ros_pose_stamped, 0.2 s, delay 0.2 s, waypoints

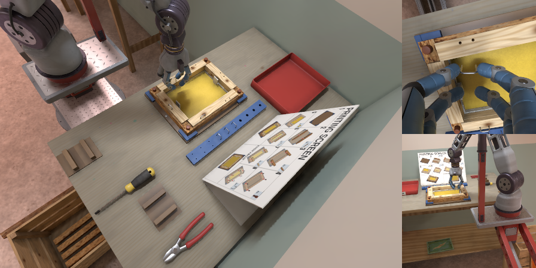R 639 275 921, -1 0 -100, 18 98 0, 22, tips 18 -19 147, 18 19 147, -18 16 146, -18 -15 146. Base. Camera 1036 -15 1505, -27 35 -90, 65 75 10
pose: {position: {x: 0.6387, y: 0.2748, z: 0.9210}, orientation: {x: -0.092, y: -0.996, z: -0.002, w: 0.003}}
gripper: {position: 0.0217}
thumb: {thumb_x: 0.0184, thumb_y: -0.0187, thumb_z: 0.1467}
index: {index_x: 0.0184, index_y: 0.0190, index_z: 0.1468}
middle: {middle_x: -0.0184, middle_y: 0.0155, middle_z: 0.1458}
ring: {ring_x: -0.0184, ring_y: -0.0151, ring_z: 0.1458}
base: {forward: 0.0000, left: 0.0000, turn_left: 0.000}

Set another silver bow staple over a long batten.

pose: {position: {x: 0.6087, y: 0.2803, z: 0.9121}, orientation: {x: -0.007, y: -1.000, z: -0.002, w: 0.001}}
gripper: {position: 0.0185}
thumb: {thumb_x: 0.0184, thumb_y: -0.0165, thumb_z: 0.1463}
index: {index_x: 0.0184, index_y: 0.0174, index_z: 0.1464}
middle: {middle_x: -0.0184, middle_y: 0.0163, middle_z: 0.1458}
ring: {ring_x: -0.0184, ring_y: -0.0159, ring_z: 0.1458}
base: {forward: -0.0005, left: 0.0000, turn_left: 0.000}
